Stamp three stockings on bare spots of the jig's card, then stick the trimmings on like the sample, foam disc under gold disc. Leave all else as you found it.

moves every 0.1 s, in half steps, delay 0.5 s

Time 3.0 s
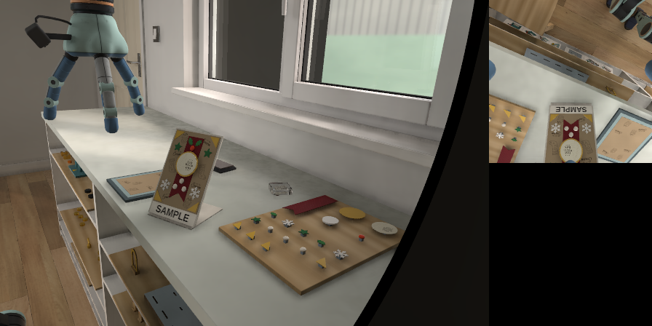C518 R440528391500600500450500587142t500418647i571541647m429541647e368420408

B506500502
B507501502
B508501502
B509501502
B509500503
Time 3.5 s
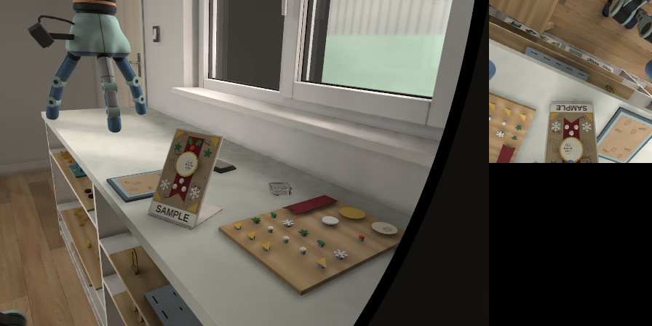C518 R442527392500600500450500587142t500418647i571541647m429541647e369420408

B509500503
B509501503
B510501503
B510501503
B510501503
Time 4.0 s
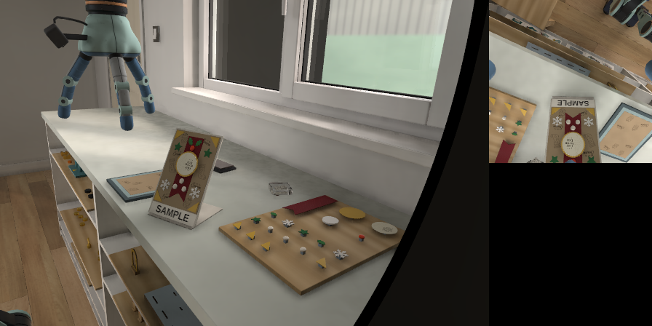C518 R446527396500600500449500586142t500418647i571541647m429541647e372420411

B511500503
B511500503
B510501503
B510501503
B510501503
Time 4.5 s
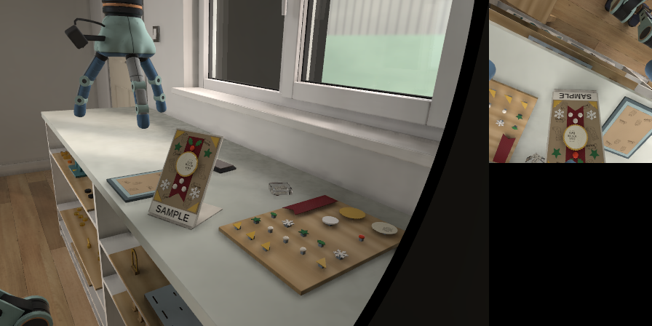C518 R450527400500600500448500586142t500418647i571541647m429541647e377420414

B510501503
B510500503
B510500503
B508501503
B507501502
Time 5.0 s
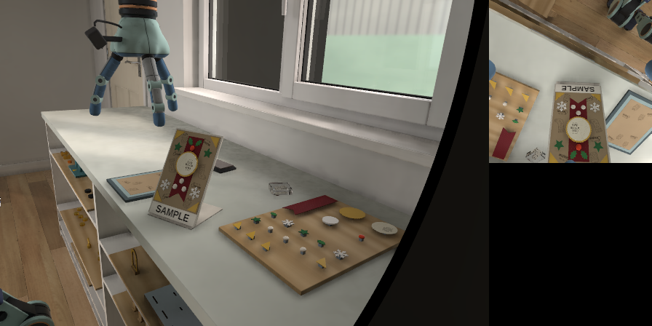C518 R455527404500600500447500585142t500418647i571541647m429541647e381420418

B507500502
B507500502
B506501502
B505501501
B504500501
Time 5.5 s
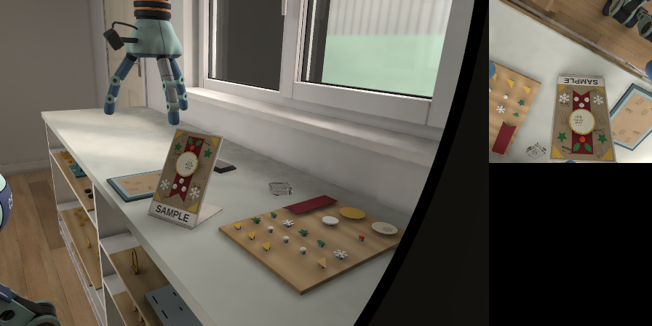C518 R459528408500600500446500584142t500418647i571541647m429541647e386420421

B503500501
B502500501
hold
hold
hold
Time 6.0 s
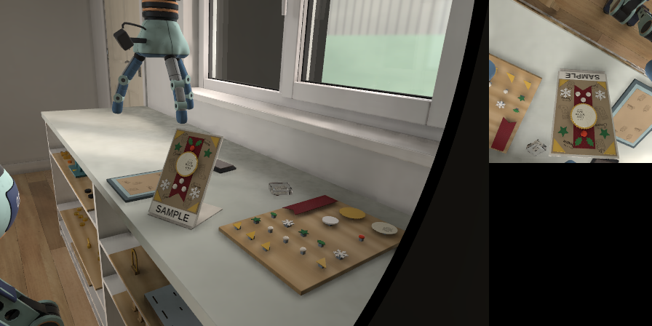C518 R462527411500600500446500584142t500418647i571541647m429541647e388420424

hold
hold
hold
hold
hold
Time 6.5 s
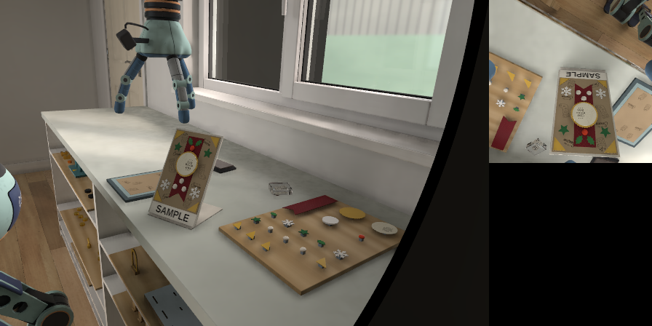C518 R463527412500600500446500584142t500418647i571541647m429541647e389420424

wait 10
R510502508500510500500t500507500i494497500m506497500
R520506520500522500500t500512500i490494500m510494500
R538510537500528500500t500511500i490494500m510494500
R551512552500532500500t500509499i491495499m509495499
R564510564500534500500t500506500i491495500m509495500
R573510569501538498500t500505500i490495500m510495500
R573510569501540498500t500505500i490494500m510494500
R569512569503542499500t500507500i490494500m510494500
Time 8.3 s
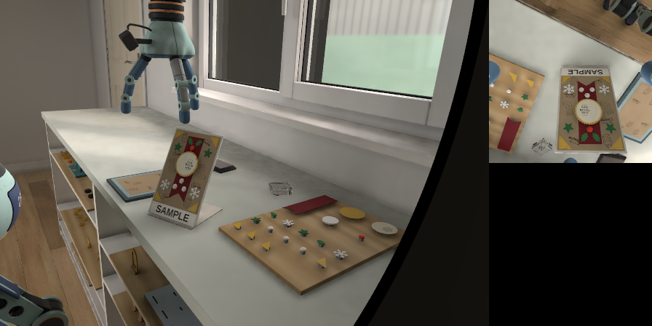C518 R465528414500600500452500588135t500425647i565538647m435538647e391421424

R569512567503544499500t500508500i496498500m504498500
R572512566501548498500t500508500i496498500m504498500
R570514566501548498500t500508500
R570514570501548498500t500504500i488493499m512493499
R570512570501550498500t500501500i499499500m501499500
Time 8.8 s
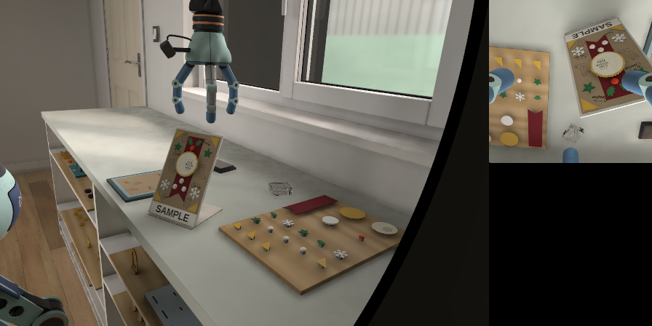C518 R482531431500600499485501599105t500436647i551530647m449530647e405428429

R569512567503550497500t500502500
R568518565503550497500
R568526565501550498500
R557544559501548498500
R544562550503546499500
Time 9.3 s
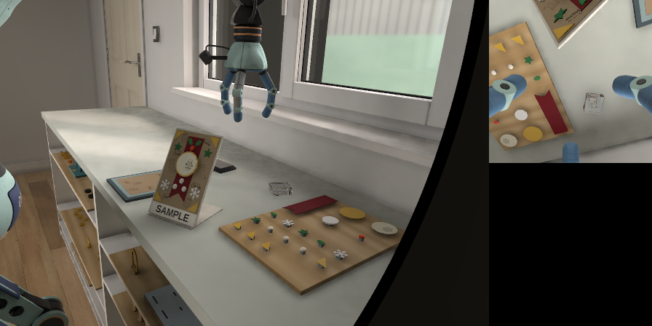C518 R502534450500600499529501596086t500447647i543525647m457525647e421442436

R529580532503546499500
R517594517501544498500
R508592507501542498500
R504582499501540498500
R503564497501536498500
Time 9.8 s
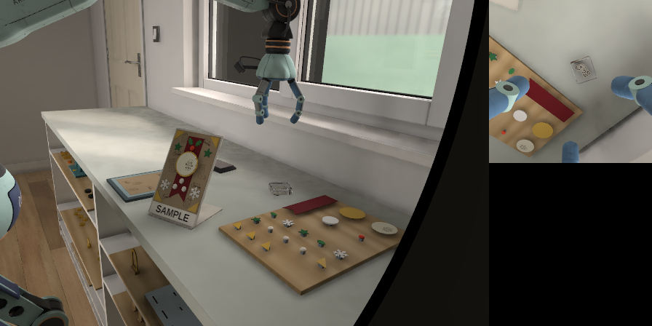C518 R520541468500600500570500572085t500449647i544525647m456525647e437466444

R503550499503532499500
R500536500503528499500
R500522500501524498500
R500510500500514500500
R500504500500504500500
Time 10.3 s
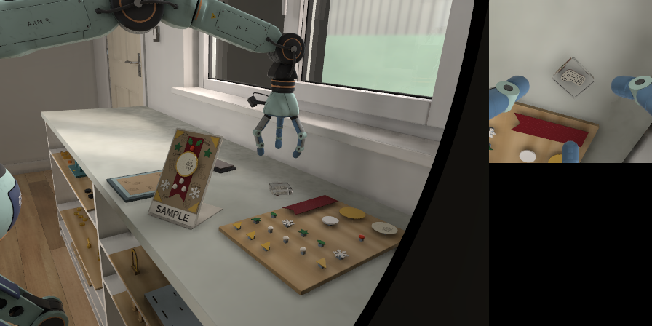C518 R524564472501600500593499537085t500449647i544525647m456525647e443483447

hold
hold
R500510500
R503526499
R503542499
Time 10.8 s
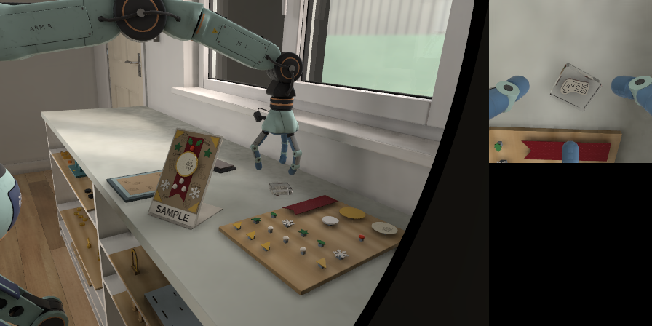C518 R524573472501600501599499514085t500449647i544525647m456525647e443487448

R501552498501498498500
R501550498
R501540498
R503526499
R502516501
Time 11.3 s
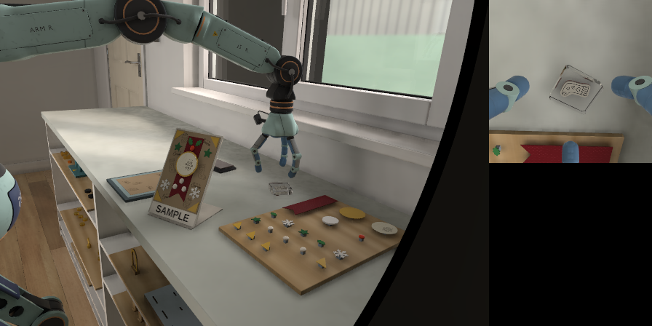C518 R525576472501600501599499514085t500449647i544525647m456525647e444488448

hold
hold
hold
hold
Rt500505500i496498500m504498500
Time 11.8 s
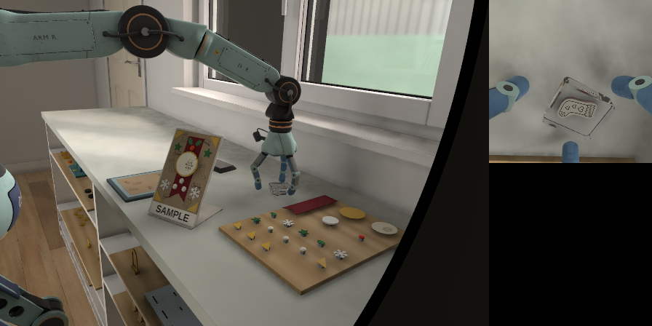C518 R525587472502600501599498515085t500449647i544525647m456525647e445495448

hold
Rt500505500i496498500m504498500
Rt500505500i496497500m504497500
Rt500505500i496497500m504497500
Rt500505500i496497500m504497500
Rt500505500i495498500m505498500
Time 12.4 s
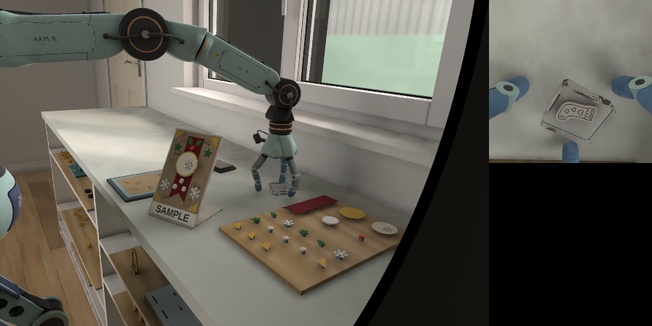C518 R525588472502600501599498515084t500450647i543525647m457525647e445496448

Rt500505500i495498500m505498500
Rt500505500i495498500m505498500
Rt500505500i495497500m505497500
Rt500506500i495497500m501499500
Rt500506500i495497500
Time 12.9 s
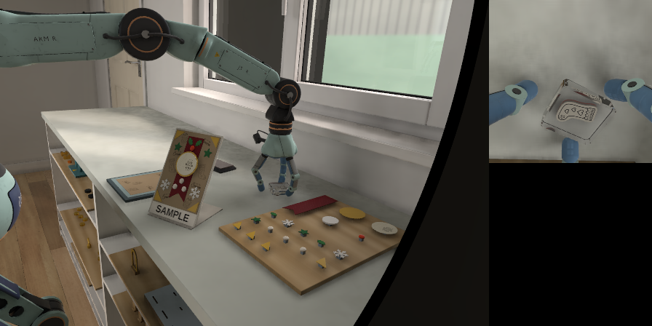C518 R525588472502600501599498515069t500458647i537521647m463521647e445496448

Rt500506500i500500499
Rt500506500
Rt500506500
Rt500505500
Rt500501499i499499500m503499499
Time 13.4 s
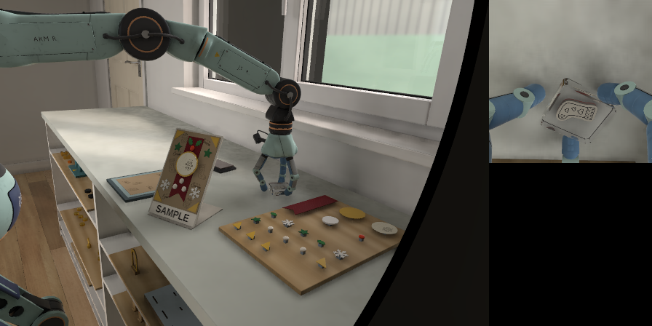C518 R525588472502600501599498515056t500466647i531518647m467519647e445496448

Rt500508496i489493497m513493496
Rt500516493i478488492m523487491
Rt500521490i472485487m528484487
R500500500i473486488
Rt500518491m527485488
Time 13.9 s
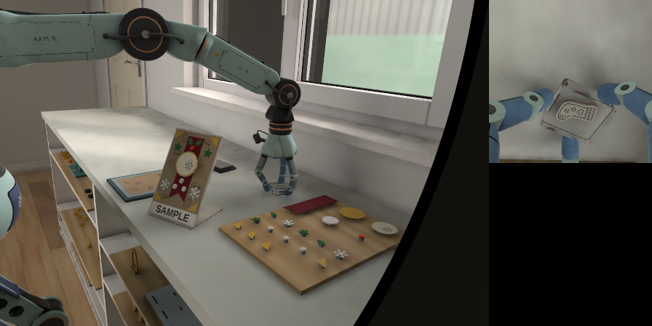C518 R525588472502600501599498515052t500474647i532518646m467519647e445496448

Rt500518492
hold
hold
R500486500
R497470503
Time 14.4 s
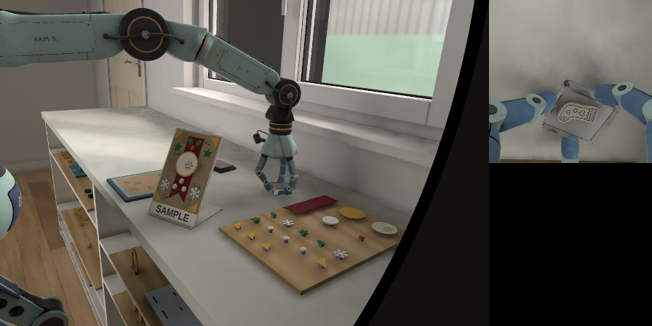C518 R525588472502600501599498515045t500477645i529516646m469517646e445496448

R487450512500494500500
R473442527500490500500
R455454550500486500500
R436474571500484500500i473487488
R429486581499482502500
R426494582499482502500
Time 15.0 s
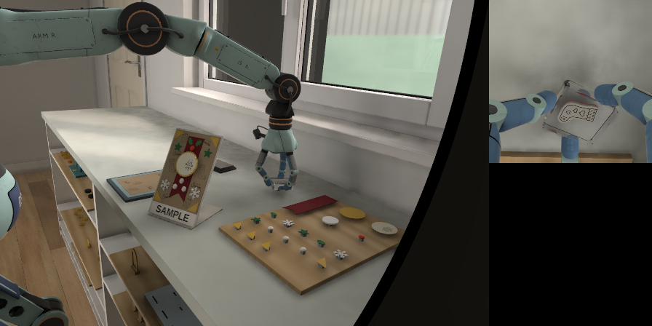C518 R524584472502600501599498515045t500477645i529516646m469517646e445493448

R424500581500480500500
R427502580500480500500
R429504579500480500500
R429506579500480500500
R433502574501482503500
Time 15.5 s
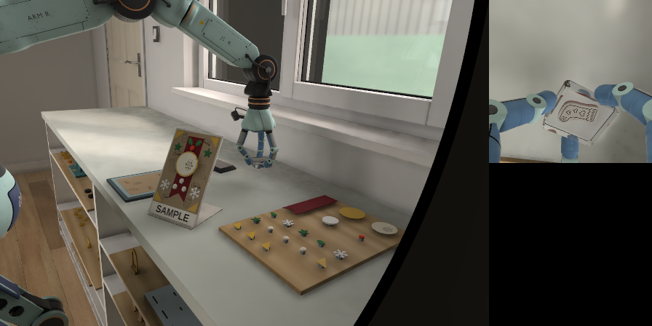C518 R509575489502600501595497530045t500477645i529517646m469517646e437476455

R440498568501484503500
R449502554500486500500
R462508540500488500500t500517492i473487487m528487488
R476510525502492501500
R489512513
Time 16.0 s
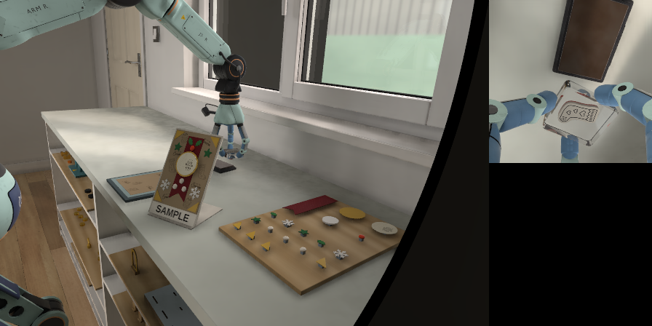C518 R489576511503600501588497547045t500478645i529517646m469517646e427468467

R496508505
hold
hold
hold
R505506493
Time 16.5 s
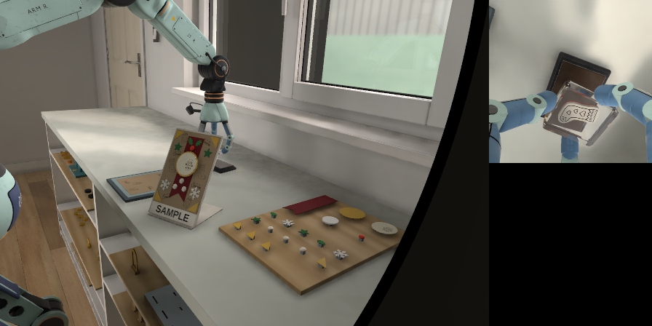C518 R478577523502600502582497557045t500478645i529517645m469517646e422468473

R509512488
R509520488i472488487
R505526493
R503524497
R503516499
R501510498
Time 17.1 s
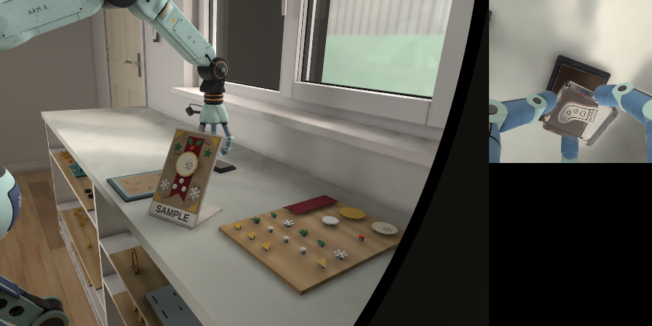C518 R478579523502600502582497556045t500478645i529517645m469517646e422468474

R499510497
R499510497
R501512498t500516493m529488488
R500512500
R500512500497500501500
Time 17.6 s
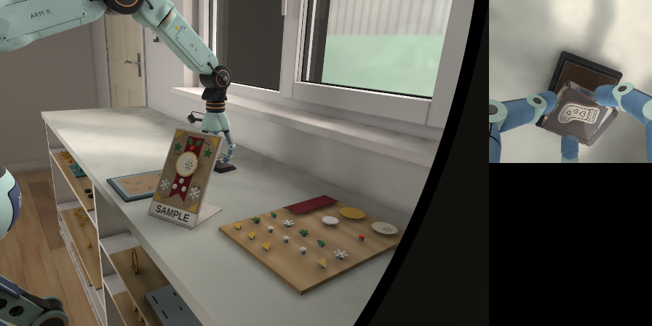C518 R480584521502600502582497556045t500478645i529517645m469517646e424472474

hold
hold
R499500497
R498486495
R485464488
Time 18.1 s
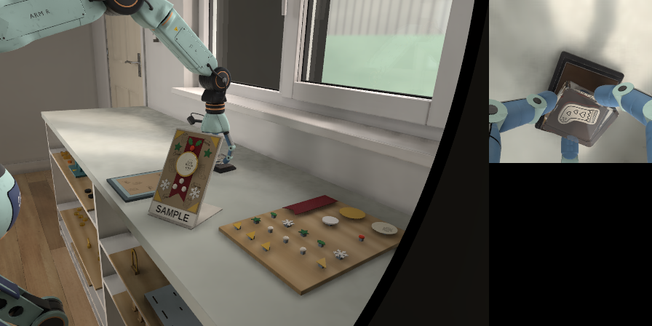C518 R480585521503600503582496556045t500478645i529517645m469517646e424472474

R469446480
R449456469
R433474457
R423488449
R417494447
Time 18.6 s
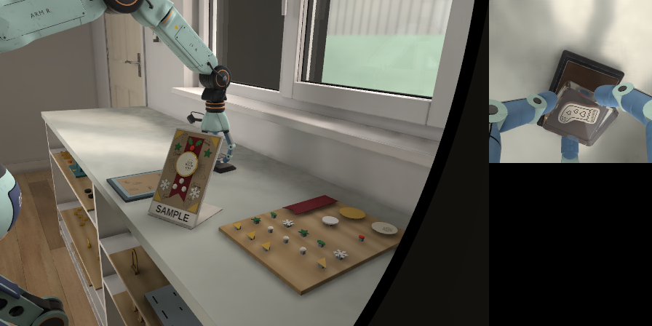C518 R479583520502600502582497557045t500478645i529517645m469517646e424471473

R415500446
R415502446
R419504447
R423504447t500515493i471488487m530488487
R430504452
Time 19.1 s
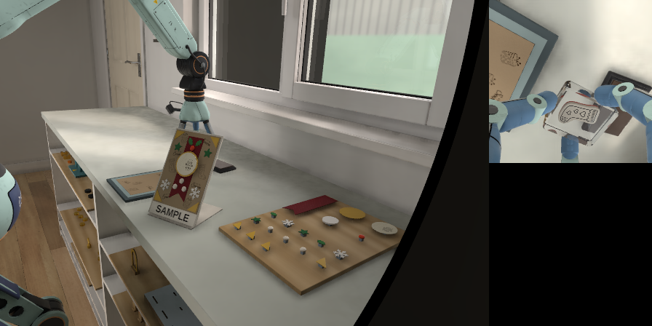C518 R463575509503600502582497557045t500478645i529517645m469517646e415453467

R440504459
R451508470
R463512478
R480514491
R492512497
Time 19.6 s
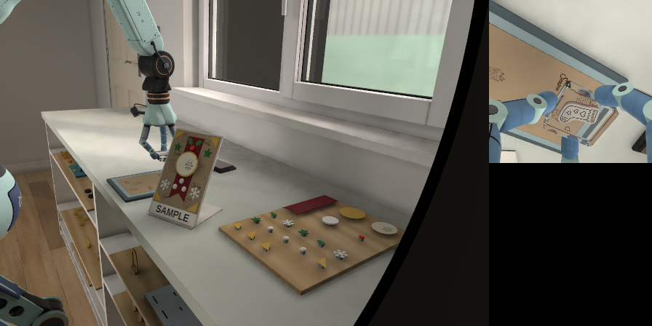C518 R440575494503600502582497557045t500478645i529517645m469517646e406440461

R500508500
hold
hold
Rt500514494m530489487
hold
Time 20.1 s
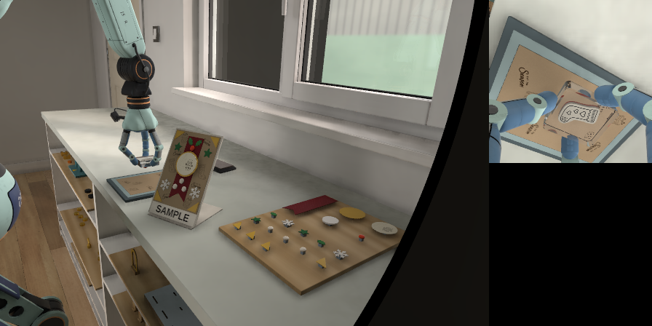C518 R430578488502600502582497557045t500478645i529517645m469517646e403437460

R499508502
R499518502500498500500
R501524503
R501524503
R500518500
R500514500
R499512502
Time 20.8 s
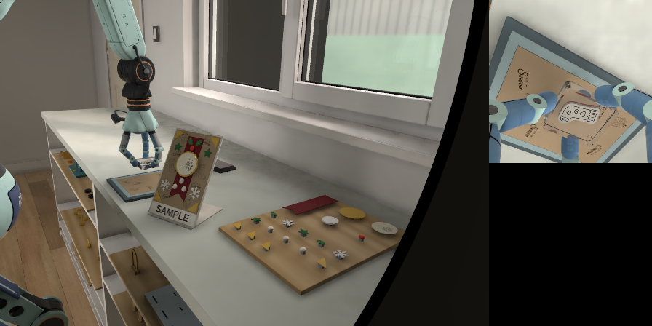C518 R430580488502600502582497557045t500478645i529517645m469517646e404438461

R497512501
R497510501
R499510502m530490488
hold
R500510500
